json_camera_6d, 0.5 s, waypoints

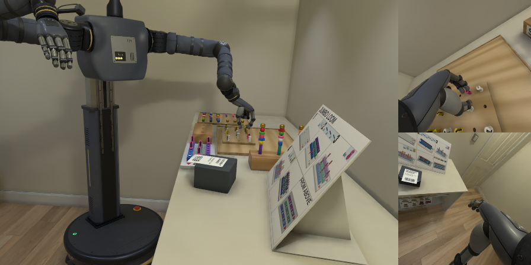R -398 -190 862, -4 96 26, 59 23 -78, 96, tips 15 -30 113, 21 123 113, 4 124 114, -13 124 110, -29 118 91. L 211 -31 1393, -4 97 26, -97 2 -23, 23, tips 15 -28 124, 24 -65 125, 6 -66 126, -10 -40 66, -22 -39 59. Base. Camera 410, 4 -96 -26
{"right": {"position": [-0.398, -0.190, 0.862], "rotation": [0.809, -0.118, 0.576, 0.586, 0.235, -0.776], "gripper": 0.096, "thumb": [0.015, -0.030, 0.113], "index": [0.021, 0.123, 0.113], "middle": [0.004, 0.124, 0.114], "ring": [-0.013, 0.124, 0.110], "little": [-0.029, 0.118, 0.091]}, "left": {"position": [0.211, -0.031, 1.393], "rotation": [0.231, 0.261, -0.938, -0.972, 0.020, -0.234], "gripper": 0.023, "thumb": [0.015, -0.028, 0.124], "index": [0.024, -0.065, 0.125], "middle": [0.006, -0.066, 0.126], "ring": [-0.010, -0.040, 0.066], "little": [-0.022, -0.039, 0.059]}, "base": [0.000, 0.000, 0.000]}

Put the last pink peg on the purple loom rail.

{"right": {"position": [-0.398, -0.190, 0.861], "rotation": [0.810, -0.124, 0.574, 0.586, 0.238, -0.775], "gripper": 0.096, "thumb": [0.015, -0.030, 0.112], "index": [0.021, 0.123, 0.113], "middle": [0.004, 0.123, 0.114], "ring": [-0.013, 0.124, 0.111], "little": [-0.029, 0.120, 0.090]}, "left": {"position": [0.235, 0.002, 1.422], "rotation": [0.320, 0.260, -0.911, -0.946, 0.041, -0.321], "gripper": 0.023, "thumb": [0.015, -0.028, 0.125], "index": [0.024, -0.065, 0.125], "middle": [0.006, -0.066, 0.126], "ring": [-0.010, -0.040, 0.066], "little": [-0.021, -0.039, 0.059]}, "base": [0.000, 0.000, 0.001]}
